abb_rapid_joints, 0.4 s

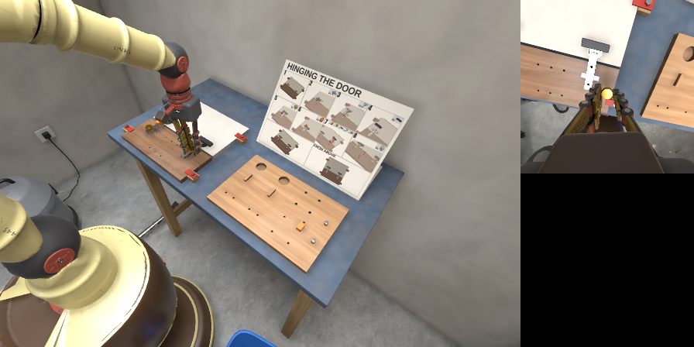R joints -7 -10 28 106 -1 56 -9, 466 50 75, 0 -1 -100, 28 -96 1, 22. Torso joints 58. Base. Camera 127 -486 642, 52 40 -76, 63 -78 2
MoveAbsJ [-6.9,-9.8,28.1,106.1,-0.9,55.5,-9.1], vmax, fine, tool0;
g_MoveTo 22.4;
Set_torso [58.3];
Set_base [0.0,0.0,0.0];

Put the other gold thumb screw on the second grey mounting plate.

MoveAbsJ [-12.7,-9.2,28.7,106.3,0.0,54.0,-5.9], vmax, fine, tool0;
g_MoveTo 0.0;
